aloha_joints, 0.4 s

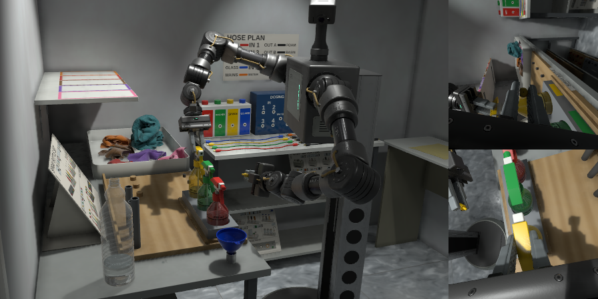R joints 110 4 -120 94 -29 24 -94, 493 81 238, -14 48 -87, 96 26 0, 21. L joints 9 70 -65 135 5 6 -70, 315 157 162, 38 -91 -17, 17 25 -95, 13. Torso joints 803. Base. Camera 511 1618 695, -7 -96 -29, -100 7 2
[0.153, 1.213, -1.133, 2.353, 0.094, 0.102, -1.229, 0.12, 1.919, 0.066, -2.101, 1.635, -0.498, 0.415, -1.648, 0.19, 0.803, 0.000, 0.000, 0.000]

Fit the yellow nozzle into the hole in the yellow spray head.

[0.252, 1.332, -1.082, 2.393, -0.028, 0.138, -1.369, 0.00, 1.919, 0.066, -2.101, 1.635, -0.498, 0.415, -1.648, 0.00, 0.803, 0.000, 0.000, 0.000]
